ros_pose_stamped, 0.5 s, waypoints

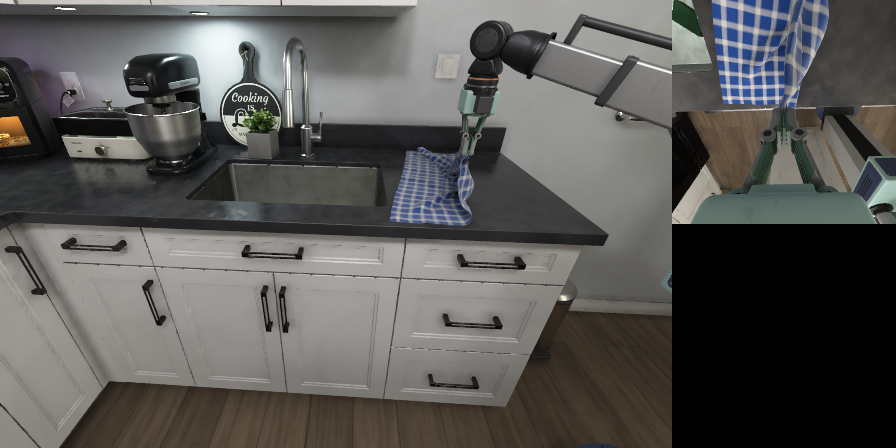R 433 525 1097, 4 0 -100, 0 -100 0, 2. Base. Camera -341 804 1314, 87 5 -50, 6 -100 1
pose: {position: {x: 0.4329, y: 0.5253, z: 1.0973}, orientation: {x: 1.000, y: 0.001, z: 0.018, w: 0.002}}
gripper: {position: 0.0024}
base: {forward: 0.0000, left: 0.0000, turn_left: 0.000}

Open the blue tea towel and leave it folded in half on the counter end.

pose: {position: {x: 0.4028, y: 0.6401, z: 0.9919}, orientation: {x: 0.999, y: -0.035, z: 0.019, w: 0.001}}
gripper: {position: 0.0000}
base: {forward: 0.0000, left: -0.0001, turn_left: 0.000}
